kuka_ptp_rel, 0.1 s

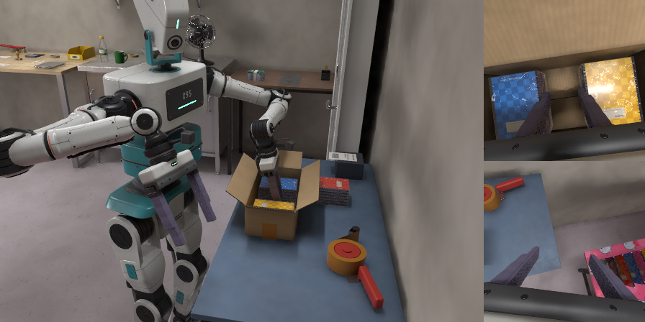R joints 79 91 -64 128 -100 81 42, 430 -400 256, 47 -5 -88, -9 -100 1, 103. L joints 70 35 -87 117 -123 92 98, 426 126 65, 24 7 -97, 28 -96 0, 56. Torso joints 409. Base. Camera 867 -1040 773, -41 81 -42, 89 45 1

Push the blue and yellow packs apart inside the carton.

L: GRIP(96.2)
